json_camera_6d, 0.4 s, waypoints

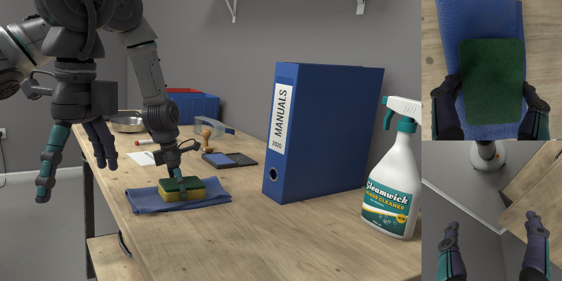R -135 35 356, -6 96 26, 31 -23 92, 83, tips 0 -50 96, 8 49 97, -8 49 97. L -69 107 778, 21 93 31, 29 25 -93, 71, tips 0 42 96, 8 -41 97, -8 -41 97. Camera 337, 6 -96 -26
{"right": {"position": [-0.135, 0.035, 0.356], "rotation": [-0.949, -0.138, 0.283, 0.308, -0.226, 0.924], "gripper": 0.083, "thumb": [0.000, -0.050, 0.096], "index": [0.008, 0.049, 0.097], "middle": [-0.008, 0.049, 0.097]}, "left": {"position": [-0.069, 0.107, 0.778], "rotation": [0.935, -0.282, 0.213, 0.286, 0.247, -0.926], "gripper": 0.071, "thumb": [0.000, 0.042, 0.096], "index": [0.008, -0.041, 0.097], "middle": [-0.008, -0.041, 0.097]}}

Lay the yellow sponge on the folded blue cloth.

{"right": {"position": [-0.135, 0.035, 0.356], "rotation": [-0.949, -0.138, 0.283, 0.308, -0.226, 0.924], "gripper": 0.083, "thumb": [0.000, -0.050, 0.096], "index": [0.008, 0.049, 0.097], "middle": [-0.008, 0.049, 0.097]}, "left": {"position": [-0.069, 0.107, 0.778], "rotation": [0.935, -0.282, 0.213, 0.286, 0.247, -0.926], "gripper": 0.083, "thumb": [0.000, 0.049, 0.096], "index": [0.008, -0.049, 0.097], "middle": [-0.008, -0.050, 0.097]}}
